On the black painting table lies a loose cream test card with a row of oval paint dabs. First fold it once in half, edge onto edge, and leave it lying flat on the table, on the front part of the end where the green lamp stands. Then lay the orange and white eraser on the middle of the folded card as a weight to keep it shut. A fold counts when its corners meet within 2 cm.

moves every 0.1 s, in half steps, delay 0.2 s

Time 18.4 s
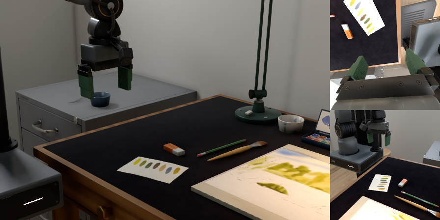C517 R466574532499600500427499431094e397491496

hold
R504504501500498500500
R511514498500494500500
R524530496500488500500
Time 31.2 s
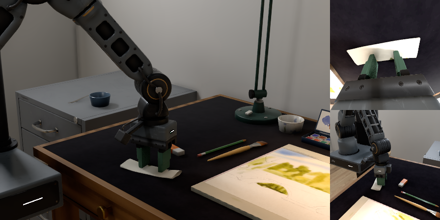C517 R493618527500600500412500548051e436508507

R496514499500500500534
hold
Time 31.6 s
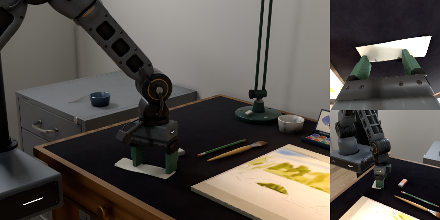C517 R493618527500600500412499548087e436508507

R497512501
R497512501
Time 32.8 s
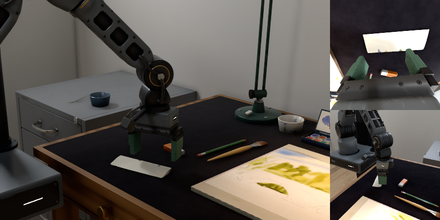C517 R494609532500600500405500531086e433506508

R519490541500446500500
R519492541500444500500
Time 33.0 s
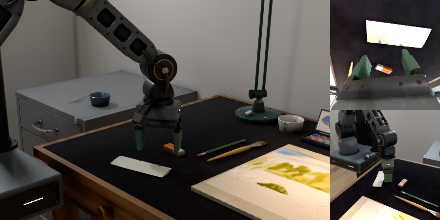C517 R496608536500600499401500510068e434507511

R519496544500444500500
R520500542500446500500
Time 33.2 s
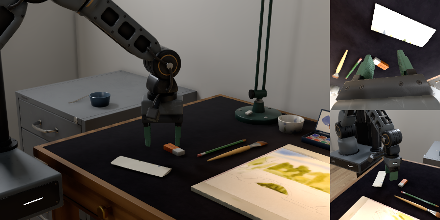C517 R498607541500600500401500489050e435509513

R517502540500446500500
R515504536500448500500
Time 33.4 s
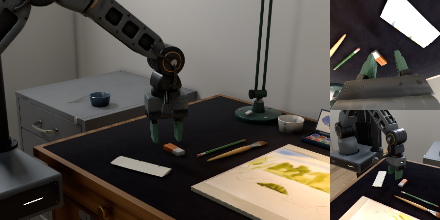C517 R500606546500600499405500468046e437511515

R511512524501468498500
R505516510501488498500
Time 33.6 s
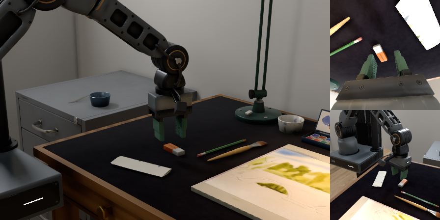C517 R502607550500600499414499449046e438514517

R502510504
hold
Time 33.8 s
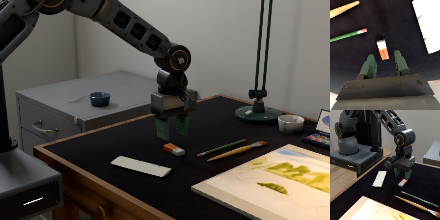C517 R503608552500600500419500441046e439515518

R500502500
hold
